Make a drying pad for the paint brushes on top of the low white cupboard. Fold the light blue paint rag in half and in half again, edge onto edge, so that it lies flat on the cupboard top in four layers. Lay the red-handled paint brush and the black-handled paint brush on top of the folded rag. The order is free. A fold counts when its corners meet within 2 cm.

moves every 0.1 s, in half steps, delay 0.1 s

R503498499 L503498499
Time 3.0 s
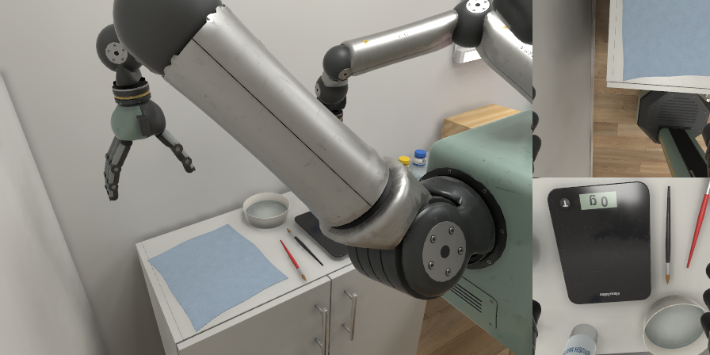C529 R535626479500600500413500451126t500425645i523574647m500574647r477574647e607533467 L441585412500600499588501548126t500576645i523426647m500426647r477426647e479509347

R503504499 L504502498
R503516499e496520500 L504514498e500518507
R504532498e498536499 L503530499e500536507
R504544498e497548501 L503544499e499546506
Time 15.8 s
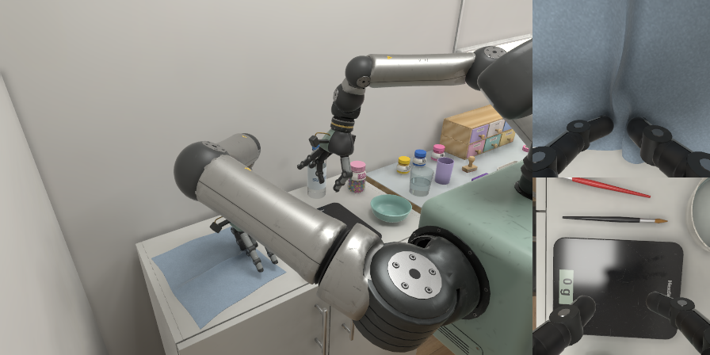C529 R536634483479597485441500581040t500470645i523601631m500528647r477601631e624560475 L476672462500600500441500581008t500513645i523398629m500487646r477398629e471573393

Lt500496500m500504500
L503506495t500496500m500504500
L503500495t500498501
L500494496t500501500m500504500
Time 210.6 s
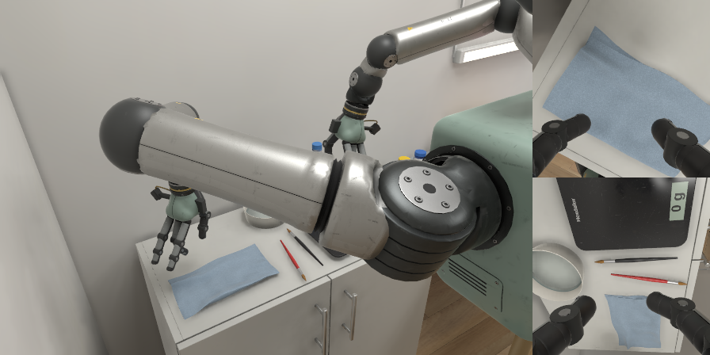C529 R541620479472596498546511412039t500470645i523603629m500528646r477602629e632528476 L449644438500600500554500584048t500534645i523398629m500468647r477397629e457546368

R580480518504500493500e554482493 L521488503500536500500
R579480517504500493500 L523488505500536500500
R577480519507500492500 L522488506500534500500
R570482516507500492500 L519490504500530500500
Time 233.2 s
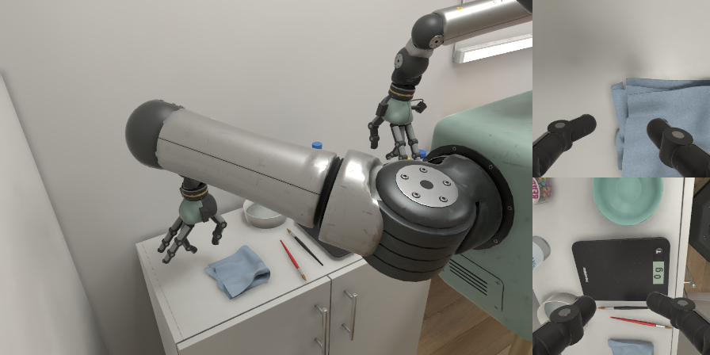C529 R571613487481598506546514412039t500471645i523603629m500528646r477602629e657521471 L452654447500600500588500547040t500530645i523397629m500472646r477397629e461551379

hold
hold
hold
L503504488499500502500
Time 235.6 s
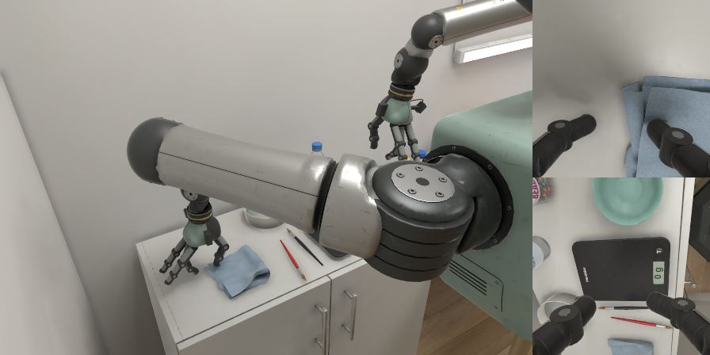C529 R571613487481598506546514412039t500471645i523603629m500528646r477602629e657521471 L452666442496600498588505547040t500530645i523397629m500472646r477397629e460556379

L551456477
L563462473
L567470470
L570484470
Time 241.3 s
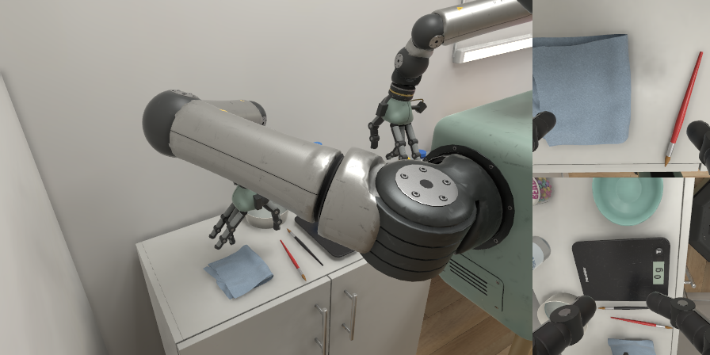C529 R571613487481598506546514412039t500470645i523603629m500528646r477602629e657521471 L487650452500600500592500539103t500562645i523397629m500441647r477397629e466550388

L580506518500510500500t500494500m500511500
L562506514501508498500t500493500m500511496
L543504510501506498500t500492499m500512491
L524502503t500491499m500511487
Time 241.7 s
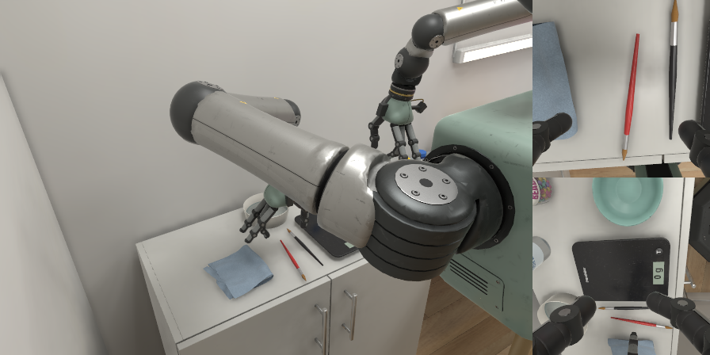C529 R571613487481598506546514412039t500471645i523603629m500528646r477602629e657521471 L504652457500600500595500532083t500555645i523397629m500455646r477397629e473550397

Lt500491498m500510488
L501498498t500491495m500510492
Lt500491492m500510497
Lt500491489m500510499
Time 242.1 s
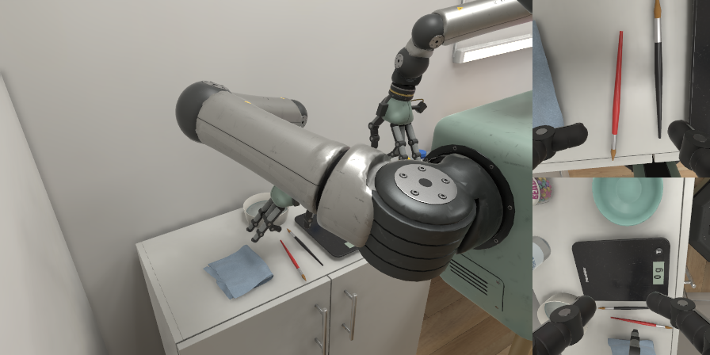C529 R571613487481598506546514412039t500471645i523603629m500528646r477602629e657521471 L507653458500600500595500531058t500545643i523397629m500469632r477397629e474550399

Lt500490488m500505500
Lt500490492m500505500
Lt500492496m500505500
Lt500493499
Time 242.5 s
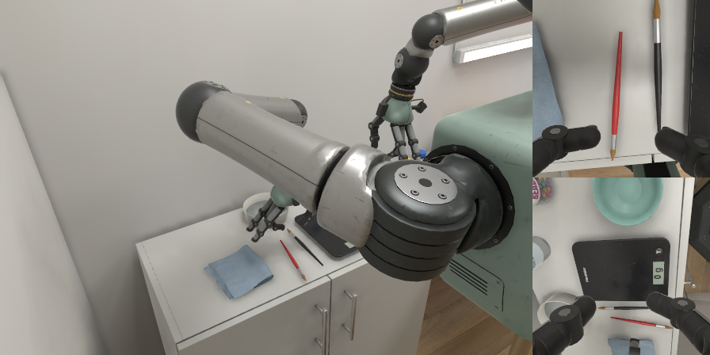C529 R571613487481598506546514412039t500471645i523603629m500528646r477602629e657521471 L507653458500600500595500531037t500532630i523397629m500478631r477397629e474550399

Lt500494500
Lt500493500
Lt500495500
Lt500496500
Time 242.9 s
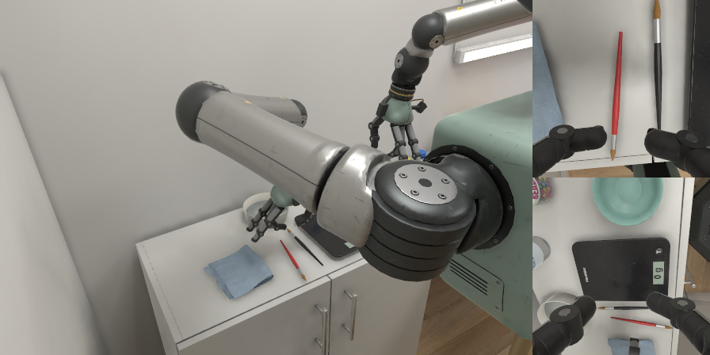C529 R571613487481598506546514412039t500471645i523603629m500528646r477602629e657521471 L507653458500600500595500531025t500525629i523397629m500482631r477397629e474550399

L501504494501500503500t500501500
L503516488500500504500t500499499i500502502m500504498r500502502
L504528481497500505500t500499500i500501500m500500499r500501500
L506538478498500508500t500499500m500501500
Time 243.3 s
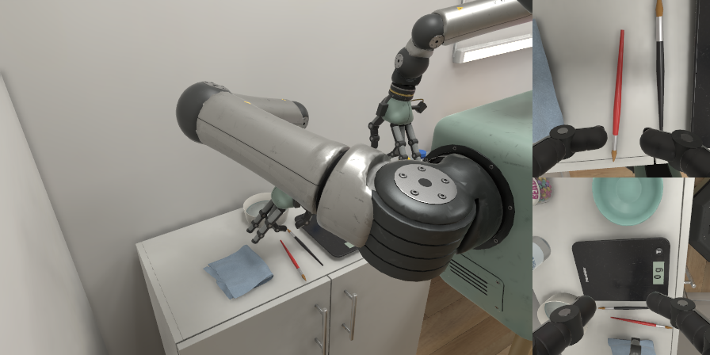C529 R571613487481598506546514412039t500471645i523603629m500528646r477602629e657521471 L507654457498600500595502531022t500523629i523397629m500483630r477397629e475551399

L507544476497498510500t500497500i500500499m500498501r500499499
L506546475497498510500i500496496r500496496
L504544481498500508500i500496496r500496496
L503544488500500504500r500496497
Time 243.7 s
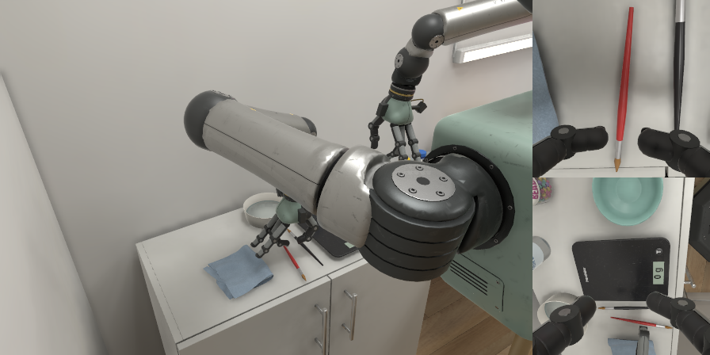C529 R571613487481598506546514412039t500471645i523603629m500528646r477602629e657521471 L508664452492600497594509532020t500521629i523402633m500483630r477400632e477556402

L500538493r500498498
L500532496r500497497
L501522498r500499499
L501516498i500496496
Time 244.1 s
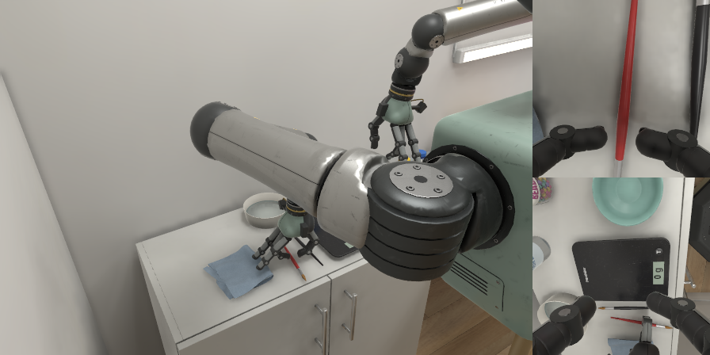C529 R571613487481598506546514412039t500471645i523603629m500528646r477602629e657521471 L508672451490599497594511532020t500520629i523402633m500482630r477398630e478561404

L501512498
L499508497
L499506497
Li500496496
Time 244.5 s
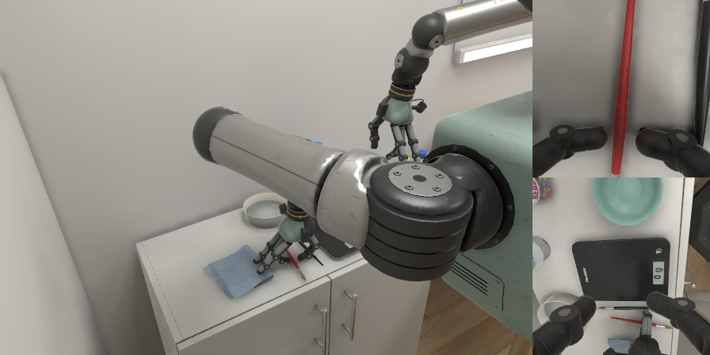C529 R571613487481598506546514412039t500471645i523603629m500528646r477602629e657521471 L509676451490599497594510532020t500520629i523402633m500482631r477397629e478563405

hold
hold
Lt500497500i500495496m500503500
L499498497t500496500m500505500
Lt500496500
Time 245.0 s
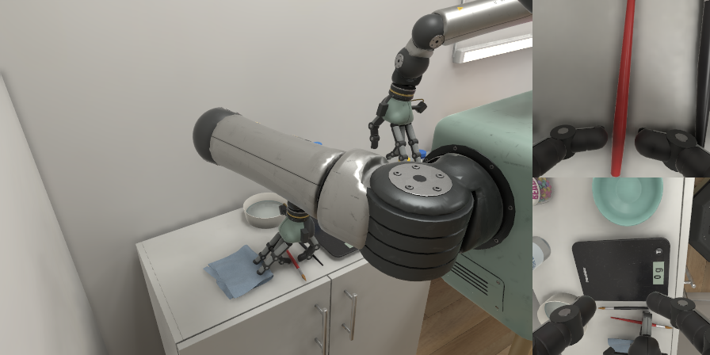C529 R571613487481598506546514412039t500470645i523603629m500528646r477602629e657521471 L509676451490599497594510532017t500518629i523401632m500483631r477397629e478563405

Lt500496500m500505500
Lm500505500
Lt500497500m500505500
Lt500497500m500505500
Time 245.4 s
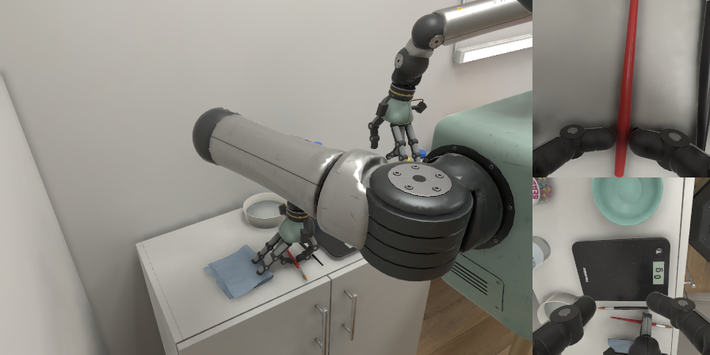C529 R571613487481598506546514412039t500471645i523603629m500528646r477602629e657521471 L508676451490599497594510532007t500514629i523398630m500489631r477397629e478563405

Lt500499500m500501500
Lt500499499m500503498r500501501
Lt500498498i500503503m500505497r500506505
Li500506505m500505497
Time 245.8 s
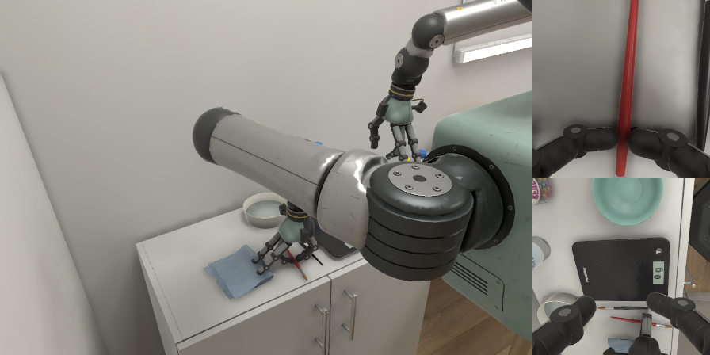C529 R571613487481598506546514412039t500471645i523603629m500528646r477602629e657521471 L509676451490599497594510532005t500514629i523398630m500491631r477398629e478563405

Lt500497498i500507506m500505497r500506505
Li500506505m500505498r500506505
L501498498i500505504r500506505
L501490498r500507505
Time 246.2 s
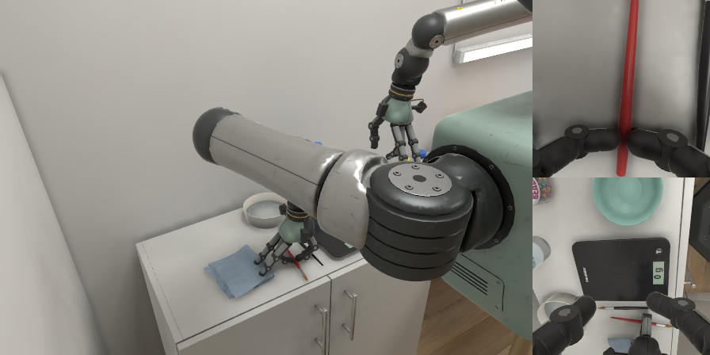C529 R571613487481598506546514412039t500471645i523603629m500528646r477602629e657521471 L509676451490599497594510532004t500513628i523405636m500492630r477405635e478563405

L501484498r500503502
L499478497
L499474497t500497499r500502501
L500470500
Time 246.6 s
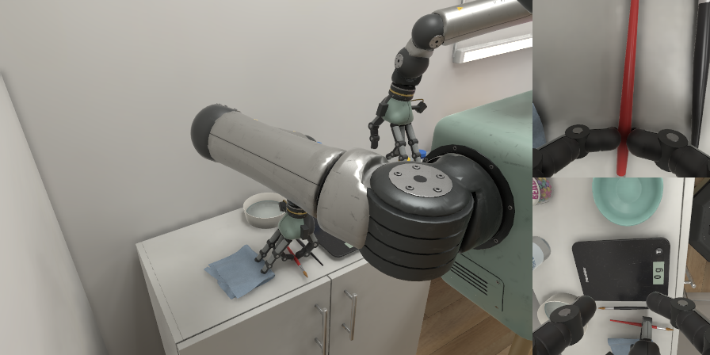C529 R571613487481598506546514412039t500471645i523603629m500528646r477602629e657521471 L508672451490599497594511532004t500513628i523408638m500492630r477409639e478562404

L501466498i500501500r500503502
L501462498r500503502
L499464497
L499478497i500504503
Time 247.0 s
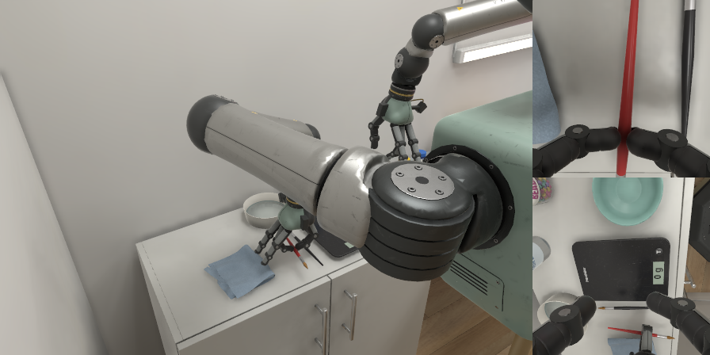C529 R571613487481598506546514412039t500470645i523603629m500528646r477602629e657521471 L509665451490599497594510532003t500513629i523410639m500492631r477413641e477557403

Li500506504
L501498498
Li500501500
hold
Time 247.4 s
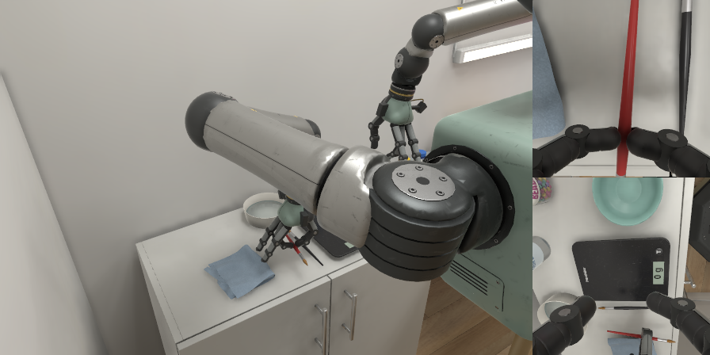C529 R571613487481598506546514412039t500471645i523603629m500528646r477602629e657521471 L508663451490599497594510532003t500513629i523415642m500492631r477414641e477556402

Li500501500
hold
L498500496i500504502
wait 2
L501498498
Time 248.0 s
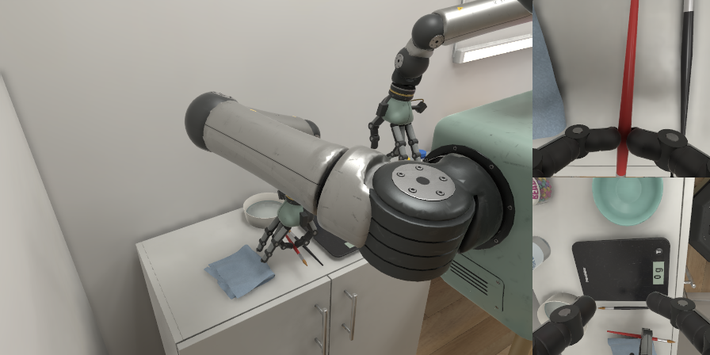C529 R571613487481598506546514412039t500471645i523603629m500528646r477602629e657521471 L508663451490599497594511532003t500513629i523417643m500492631r477414641e476556402

hold
L491494495500502500500
L474490489500504500500
L455484485500506500500
L440480480500508500500e474478466
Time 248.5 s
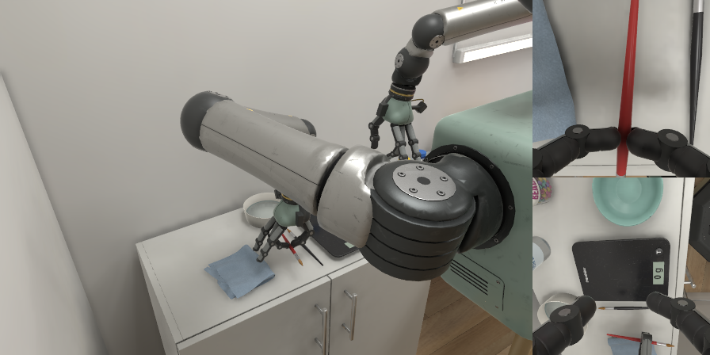C529 R571613487481598506546514412039t500471645i523603629m500528646r477602629e657521471 L505662449490599497595511530003t500513629i523418643m500492631r477414641e475555401

L429480478500510500500
L427484477502510501500
L427492477502510501500
L429502478500510500500
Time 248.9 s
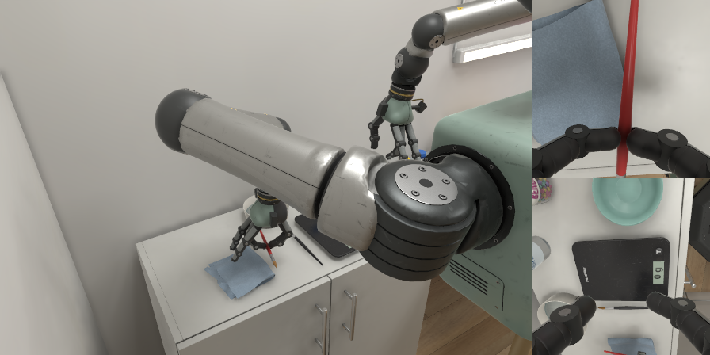C529 R571613487481598506546514412039t500471645i523603629m500528646r477602629e657521471 L489659445490599498597510523003t500513629i523418643m500492631r477414641e468551391

L429508478499510502500
L427510477499508502500
L441520481500506500500
L463536487502504501500
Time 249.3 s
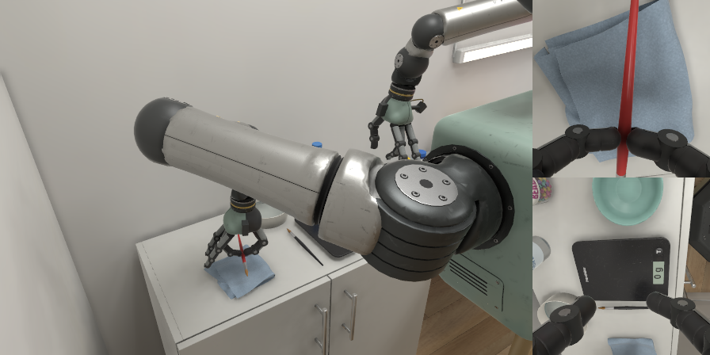C529 R571613487481598506546514412039t500471645i523603629m500528646r477602629e657521471 L474661441490599498598511516003t500513629i523418643m500492631r477414641e463551383

L484542492502502501500
L497534498
L500526500
L501518498
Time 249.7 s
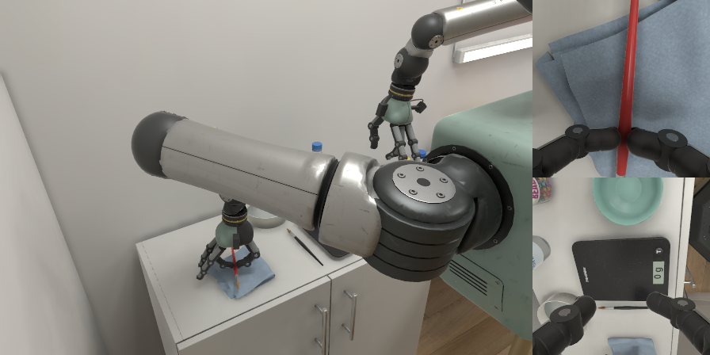C529 R571613487481598506546514412039t500471645i523603629m500528646r477602629e657521471 L470669440490599499598510515003t500513629i523418643m500492631r477414641e461556381

L502512497
L503508499
L503506499
L501502498
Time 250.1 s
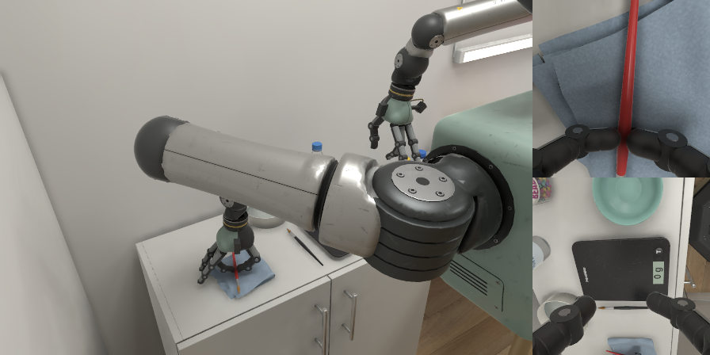C529 R571613487481598506546514412039t500470645i523603629m500528646r477602629e657521471 L471672440489599499598511515003t500513629i523418643m500492631r477414641e461558382

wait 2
Lt500498499m500503498
Lt500501500m500501500
Lm500499500
Lt500501500
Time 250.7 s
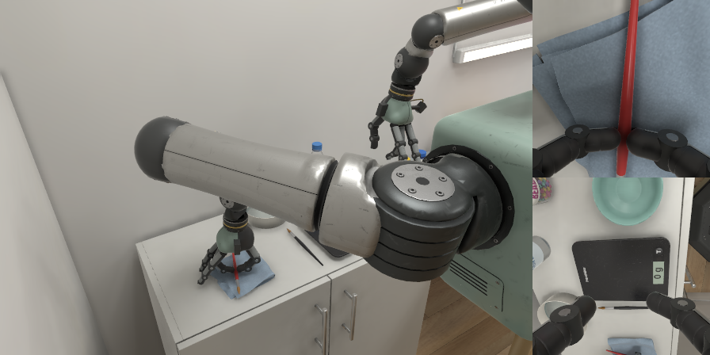C529 R571613487481598506546514412039t500471645i523603629m500528646r477602629e657521471 L470672440489599499598511515004t500513629i523418643m500492631r477414641e461558382

Lt500501500m500498500
Lt500504500i500490494m500494500r500492495
Lt500506500i500487492m500492500r500490493
Lt500505500i500487491m500493500r500488491
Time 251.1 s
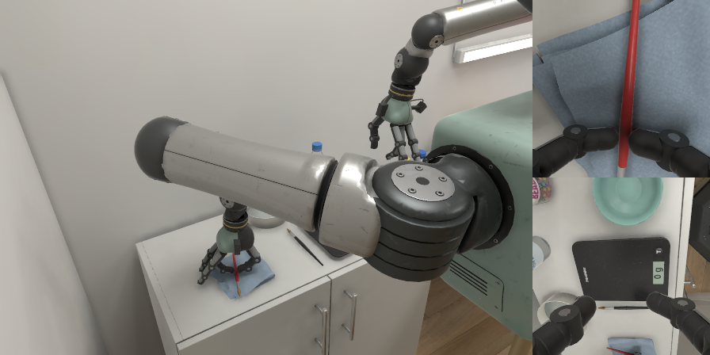C529 R571613487481598506546514412039t500470645i523603629m500528646r477602629e657521471 L470672440489599499598511515007t500515629i523416642m500490631r477412641e461558382

Lt500502500i500489492r500492493
Li500492494r500492494
Li500494495r500493494
Lr500496497
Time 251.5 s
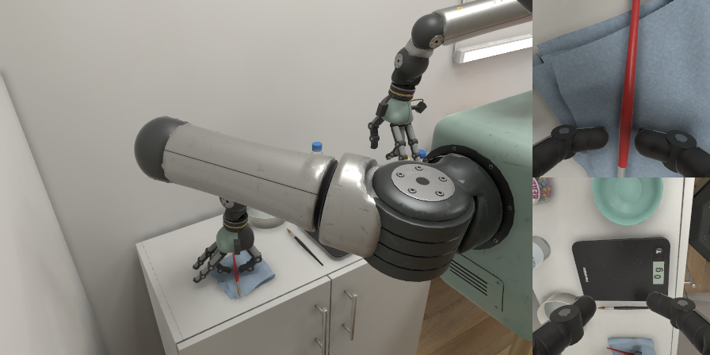C529 R571613487481598506546514412039t500471645i523603629m500528646r477602629e657521471 L470672440489599499598511515018t500519629i523401632m500483631r477403634e461558382

Lr500498498
Li500499499r500499499
Lr500498498
Lr500497497
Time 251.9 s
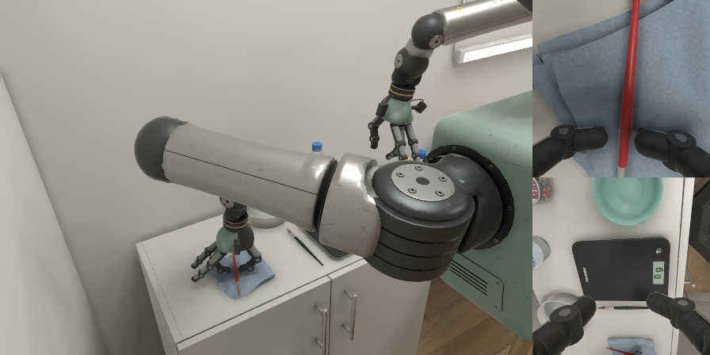C529 R571613487481598506546514412039t500471645i523603629m500528646r477602629e657521471 L470672440489599499598511515018t500519629i523398629m500483631r477400631e461558382

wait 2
L501492498r500497497
L501484498
L501468498
L501452498
L510438506500498500500
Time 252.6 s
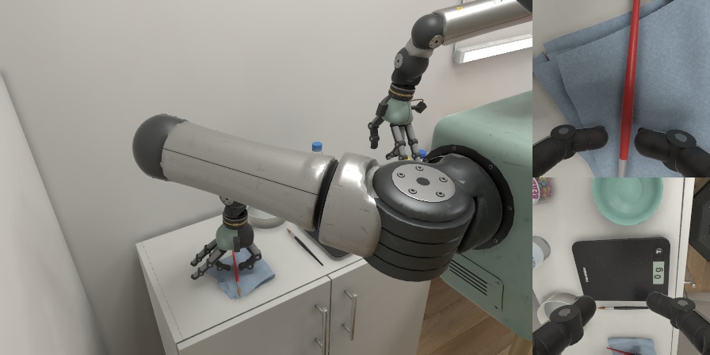C529 R571613487481598506546514412039t500471645i523603629m500528646r477602629e657521471 L470669440490599499598510515018t500519629i523398629m500483631r477400631e461556381

L526432518499492497500e512466512
L530446520499492497500e515470518
L519472511
L506494501500498500500
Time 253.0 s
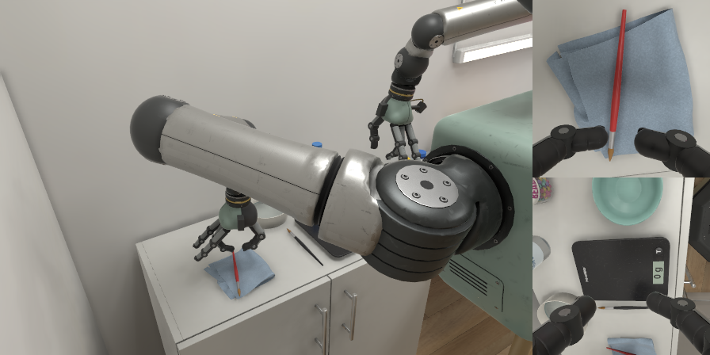C529 R571613487481598506546514412039t500471645i523603629m500528646r477602629e657521471 L474656443491600499598509519018t500519629i523398629m500483631r477400631e462549382

L499500497
hold
hold
L521490515501494498500t500502500m500498500
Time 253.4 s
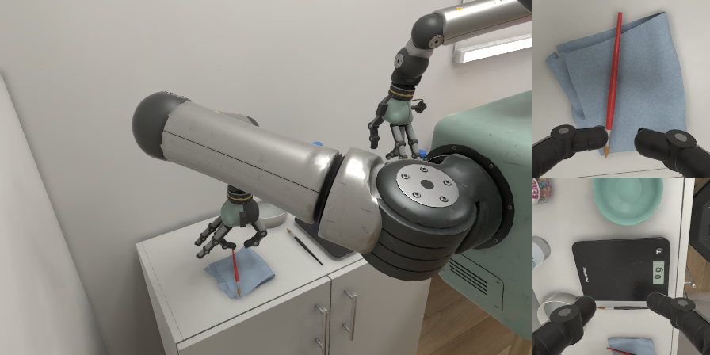C529 R571613487481598506546514412039t500471645i523603629m500528646r477602629e657521471 L475656443491600499598509520018t500519629i523398629m500483631r477400631e463549382

L541482532500488496500t500505500m500495500
L561478546501482494500t500509501m500492500
L574478556501478494500t500511501m500490500
L580484560502478492500t500512502m500489501
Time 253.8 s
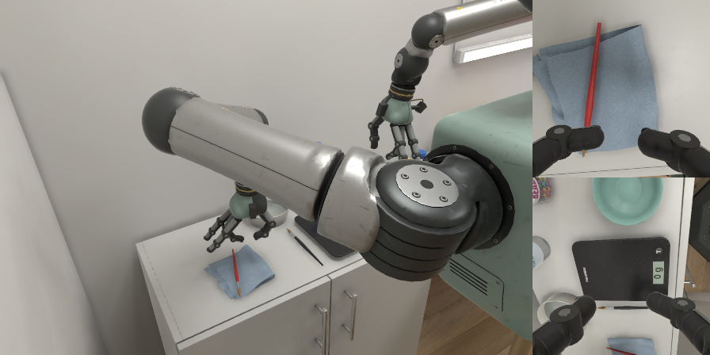C529 R571613487481598506546514412039t500471645i523603629m500528646r477602629e657521471 L482653449494600499596506528026t500522629i523398629m500479631r477400631e466549387

L580494560501480494500t500512505m500488505
L572502555503482495500t500513510m500488510
L561506546502486497500t500512512m500490512
L548506536502490497500t500510511m500492510
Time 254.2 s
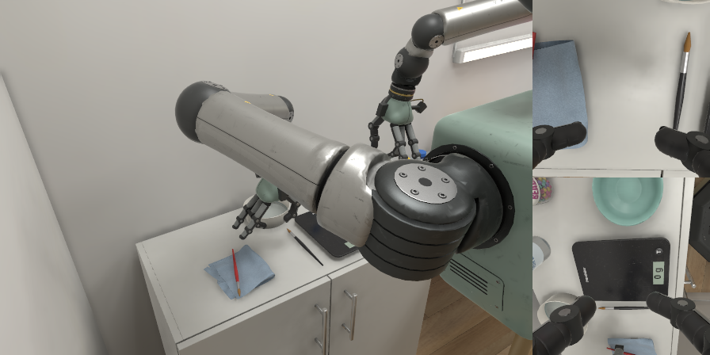C529 R571613487481598506546514412039t500470645i523603629m500528646r477602629e657521471 L499652463498600499591502542054t500536634i523398629m500464636r477400631e475551400

L534504525502494497500m500495506
L519500511501496498500
L506498501
hold
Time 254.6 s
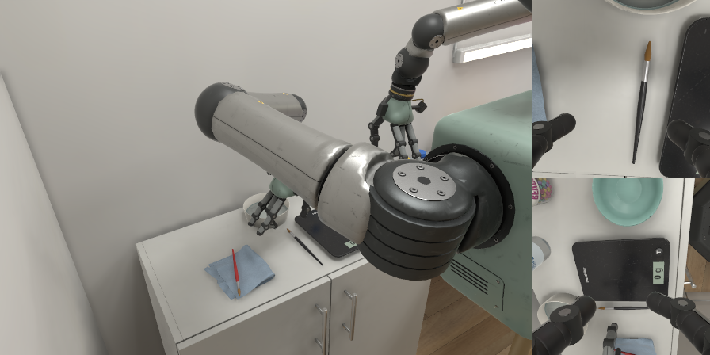C529 R571613487481598506546514412039t500471645i523603629m500528646r477602629e657521471 L507653469500600500588500547074t500547645i523398629m500456646r477400631e481553406

hold
hold
hold
L503510490499500502500
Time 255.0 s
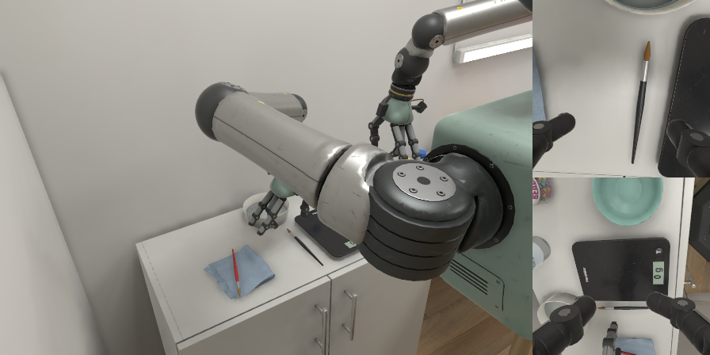C529 R571613487481598506546514412039t500470645i523603629m500528646r477602629e657521471 L507653469500600500588500547073t500546645i523398629m500456646r477400631e481553406

L507524481500500504500
L509538473498500508500
L509544470496500507500
L508548475497500505500
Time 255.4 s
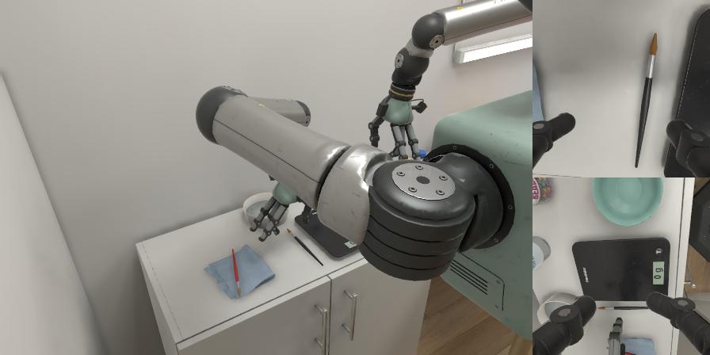C529 R571613487481598506546514412039t500471645i523603629m500528646r477602629e657521471 L508658466497600499588504547073t500546645i523398629m500456646r477400631e481555406

L505546484498500503500
L502540492e510518511
L501530498
L501520498
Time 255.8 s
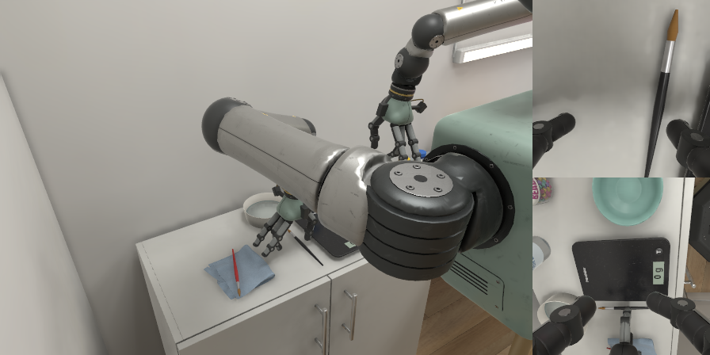C529 R571613487481598506546514412039t500471645i523603629m500528646r477602629e657521471 L509668462494600497588507547073t500546645i523398629m500456646r477400631e482560408

L499516497
L499510497
L499506497
L496506495
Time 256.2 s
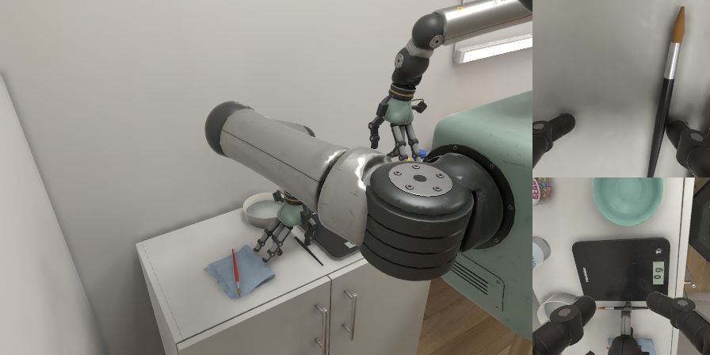C529 R571613487481598506546514412039t500470645i523603629m500528646r477602629e657521471 L509671462494600497588507547072t500546645i523398629m500456646r477400631e483562409

L491506492
L486506489
L482506487
L480504486
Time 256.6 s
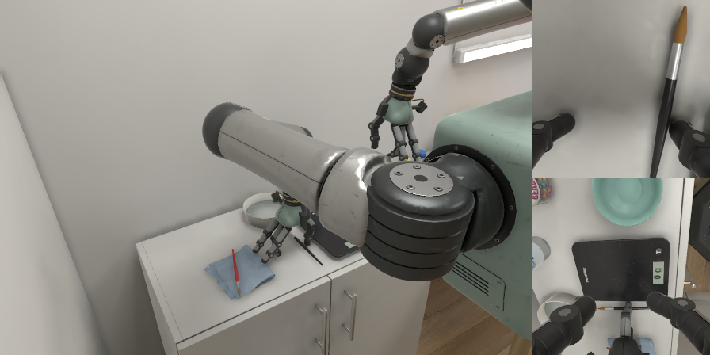C529 R571613487481598506546514412039t500471645i523603629m500528646r477602629e657521471 L508672462495600498588505547076t500549645i523398629m500456646r477400631e481562408

L480504486t500495500
L482504487t500494500
L486504489
L489504491t500493500
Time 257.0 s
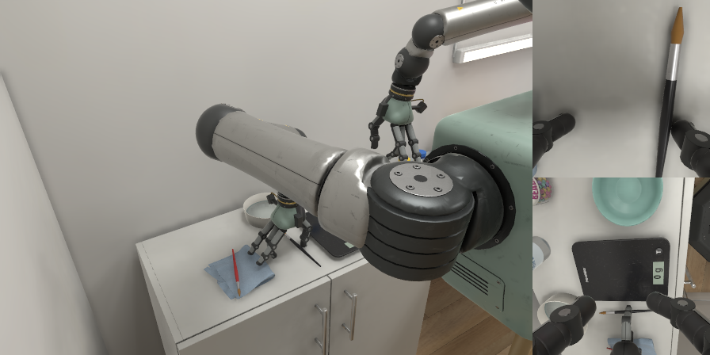C529 R571613487481598506546514412039t500471645i523603629m500528646r477602629e657521471 L505672460495600498588505547076t500549645i523398629m500456646r477400631e479562405

L491504492t500493501
L492504493t500493501
Lt500493501
Lt500492500
